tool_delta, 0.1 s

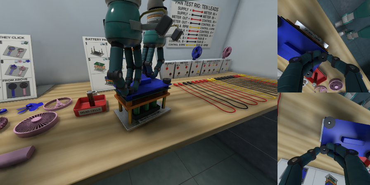R 52 80 339, -1 100 1, -70 0 -72, 15, tips 0 -17 145, 12 15 145, -12 15 146. L -26 81 205, 0 100 -1, -35 -1 -94, 14, tips 0 16 145, 12 -16 146, -12 -15 146. Head -6 25. Camera 203, 0 42 91, 100 0 0

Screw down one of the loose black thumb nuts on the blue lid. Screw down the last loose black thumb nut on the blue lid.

R499501499500500520486t500516493i500490496m500490496 L500500500500500500486t500483493i500512496m500511496
